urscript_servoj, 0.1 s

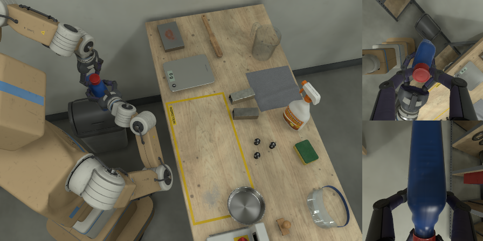R joints 28 15 -38 118 -56 -33 -35, 358 64 223, 32 87 -39, -94 34 0, 50, tips 0 -30 145, 0 37 147. L joints 133 -6 -111 92 -70 39 7, 350 56 309, 4 9 -99, 100 2 4, 30, tips 0 21 145, 0 -26 146. Torso joints 647. Camera -62 -567 1374, 37 22 -90, 54 -84 2
servoj([0.4846, 0.2587, -0.6614, 2.0644, -0.9768, -0.5717, -0.6049]) # right
rq_move(154) # right
set_thumb([0.000, -0.030, 0.145]) # right
set_index([0.000, 0.037, 0.147]) # right
servoj([2.3148, -0.1086, -1.9298, 1.6031, -1.2169, 0.6891, 0.1267]) # left
rq_move(195) # left
set_thumb([0.000, 0.021, 0.145]) # left
set_index([0.000, -0.026, 0.146]) # left
set_torso([0.647])

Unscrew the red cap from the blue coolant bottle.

servoj([0.4883, 0.2578, -0.6619, 2.0630, -0.9795, -0.5711, -0.5969]) # right
rq_move(184) # right
set_thumb([0.000, 0.006, 0.130]) # right
set_index([0.000, -0.017, 0.121]) # right
servoj([2.3080, -0.1103, -1.9206, 1.5958, -1.2286, 0.6876, 0.5886]) # left
rq_move(225) # left
set_thumb([0.000, -0.011, 0.127]) # left
set_index([0.000, 0.024, 0.115]) # left
